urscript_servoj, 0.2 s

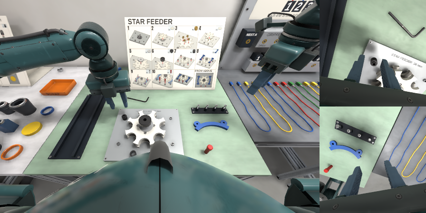R joints 106 66 -80 116 107 -108 18, 373 -289 161, 1 1 -100, 58 -82 0, 49. L joints 97 44 -86 119 97 -95 85, 382 147 71, 1 0 -100, 18 -98 0, 35. Torso joints 247. Base. Head 0 49. Camera 107 0 372, 66 0 -75, 0 -100 0
servoj([1.8537, 1.1548, -1.3946, 2.0220, 1.8707, -1.8911, 0.3136]) # right
rq_move(141) # right
servoj([1.6851, 0.7700, -1.5035, 2.0761, 1.7016, -1.6569, 1.4911]) # left
rq_move(174) # left
set_torso([0.247])
set_base([0.000, 0.000, 0.0000])
set_head([0.0006, 0.8496])

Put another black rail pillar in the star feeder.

servoj([1.6822, 0.7954, -1.5078, 1.9410, 1.6326, -1.6705, 1.3582]) # left
set_base([0.000, 0.000, -0.0001])
set_head([-0.0013, 0.8480])
